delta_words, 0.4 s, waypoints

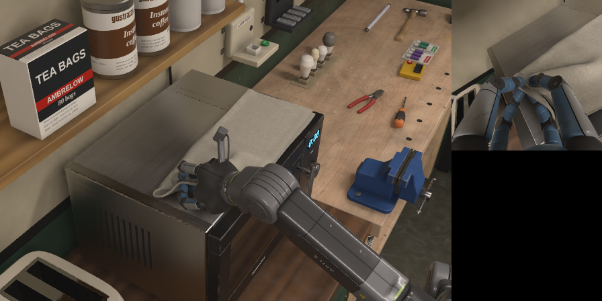R -46 759 860, -54 51 67, 64 77 -7, 15, tips 0 -16 146, 17 -1 146, -3 15 145, -15 0 146. Camera 1093, 2 62 78, 100 -3 0

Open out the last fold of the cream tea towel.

R left 2 up 2 near 4 tipaway 0 open 19t500492500i508501500m504510502r491500501
